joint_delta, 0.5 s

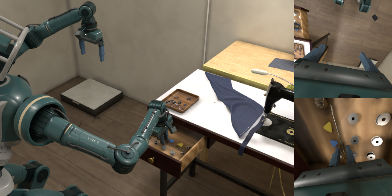R joints 40 60 -36 90 63 -84 -72, 511 -423 18, 24 -1 -97, -97 1 -24, 19. L joints 111 -4 -72 53 98 -115 62, 479 -40 344, 0 0 -100, 0 100 0, 110. Torso joints 179. Camera -511 -1137 1045, 66 52 -54, 61 -79 -1

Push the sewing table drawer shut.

R500500500500500500500505
